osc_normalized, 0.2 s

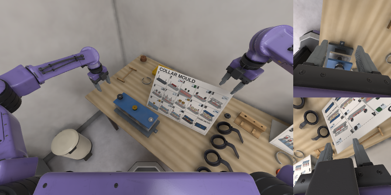R 457 -369 1123, 1 1 -100, 87 48 1, 50. L 587 264 982, 0 0 -100, 83 -55 0, 66. Base. Head 0 55. Camera 122 0 1514, 57 0 -82, 0 -100 0

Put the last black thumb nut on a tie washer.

[0.013, -0.291, 0.020, -0.005, 0.010, -0.012, -0.07, 0.000, 0.000, 0.000, 0.000, 0.000, 0.000, -0.40, 0.000, 0.000, 0.000, 0.000, 0.000]
